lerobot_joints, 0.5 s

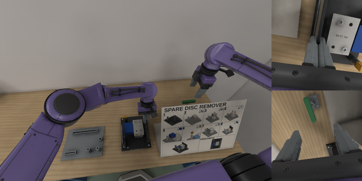R joints 168 83 18 113 -43 -113 -13, 423 -414 261, 1 1 -100, -97 25 -1, 68. L joints 99 -19 58 63 -26 -85 85, 397 -150 99, -26 4 -97, 13 99 0, 5. Torso joints 842. Base. Camera 126 -20 704, 63 -16 -76, -24 -97 0
{"right_j1.pos": 168.4, "right_j2.pos": 82.8, "right_j3.pos": 18.3, "right_j4.pos": 113.2, "right_j5.pos": -43.4, "right_j6.pos": -113.1, "right_j7.pos": -12.8, "right_grip.pos": 72, "left_j1.pos": 99.0, "left_j2.pos": -18.8, "left_j3.pos": 58.3, "left_j4.pos": 62.6, "left_j5.pos": -25.6, "left_j6.pos": -84.9, "left_j7.pos": 84.9, "left_grip.pos": 6, "t1.pos": 841.8, "forward.pos": 0.0, "left.pos": 0.0, "turn_left.pos": 0.0}

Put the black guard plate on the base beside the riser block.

{"right_j1.pos": 168.5, "right_j2.pos": 82.8, "right_j3.pos": 18.3, "right_j4.pos": 113.3, "right_j5.pos": -43.4, "right_j6.pos": -113.1, "right_j7.pos": -12.7, "right_grip.pos": 72, "left_j1.pos": 98.6, "left_j2.pos": -19.0, "left_j3.pos": 58.1, "left_j4.pos": 62.3, "left_j5.pos": -25.7, "left_j6.pos": -84.6, "left_j7.pos": 84.7, "left_grip.pos": 0, "t1.pos": 841.9, "forward.pos": 0.0, "left.pos": 0.0, "turn_left.pos": 0.0}
